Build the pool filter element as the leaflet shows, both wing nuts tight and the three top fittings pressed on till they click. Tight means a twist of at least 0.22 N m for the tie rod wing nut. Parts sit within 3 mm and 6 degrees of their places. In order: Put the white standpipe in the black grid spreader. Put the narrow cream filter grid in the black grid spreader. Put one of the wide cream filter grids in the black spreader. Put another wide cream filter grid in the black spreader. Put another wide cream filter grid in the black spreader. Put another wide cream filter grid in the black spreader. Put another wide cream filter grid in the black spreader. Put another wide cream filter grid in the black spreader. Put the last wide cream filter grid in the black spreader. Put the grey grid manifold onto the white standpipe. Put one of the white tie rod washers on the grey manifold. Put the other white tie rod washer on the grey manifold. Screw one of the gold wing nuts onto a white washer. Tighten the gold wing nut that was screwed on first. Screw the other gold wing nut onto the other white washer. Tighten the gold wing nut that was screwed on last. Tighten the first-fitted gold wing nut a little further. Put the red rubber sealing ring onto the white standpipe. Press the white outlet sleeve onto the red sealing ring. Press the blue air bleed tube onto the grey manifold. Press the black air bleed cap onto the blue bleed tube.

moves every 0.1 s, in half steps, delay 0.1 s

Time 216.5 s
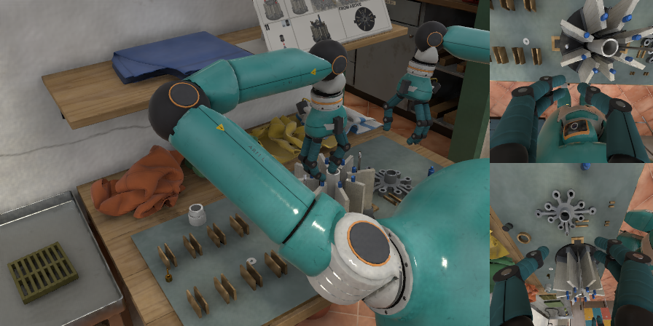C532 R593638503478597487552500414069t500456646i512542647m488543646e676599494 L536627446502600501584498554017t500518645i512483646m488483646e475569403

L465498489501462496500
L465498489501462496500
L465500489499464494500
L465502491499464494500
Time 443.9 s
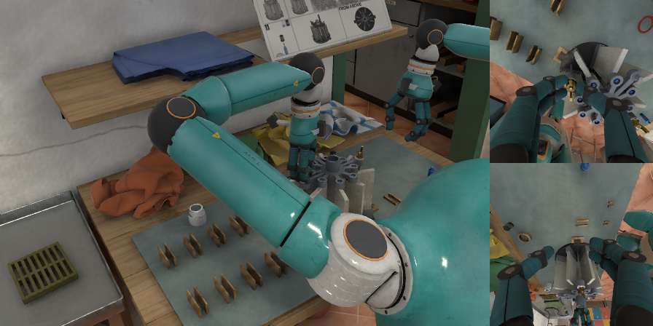C532 R593637503478597487552500414053t500464645i512535646m488535646e677597494 L528636458500600500546500589008t500514646i512489647m488488647e473578408

Li500501500m500506500
Li500500499m500506499
Lt500494498i500505498m500502499
Lt500490496i500508497m500503497
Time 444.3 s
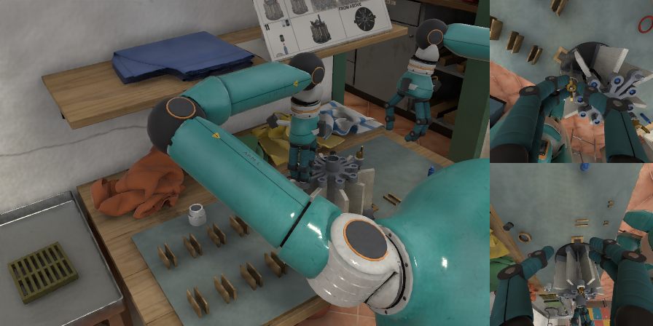C532 R593637503478597487552500414053t500464645i512535646m488535646e677597494 L528636458500600500546500589007t500515646i512490647m488492647e473578407

Lt500491497
Lm500505497
Lt500492497i500508497
hold
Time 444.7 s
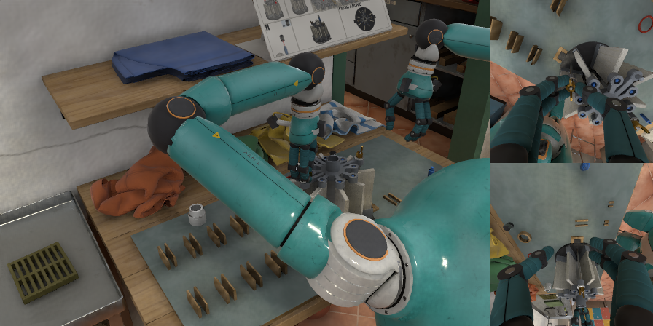C532 R593637503478597487552500414053t500464645i512535646m488535646e677597494 L528636458500600500546500589005t500513646i512490647m488492646e473578408

L500500500500506500500
L500500500500520500500t500491497m500506498
L500500500500538500500i500509496
L500500500500556500500t500491496e498506500
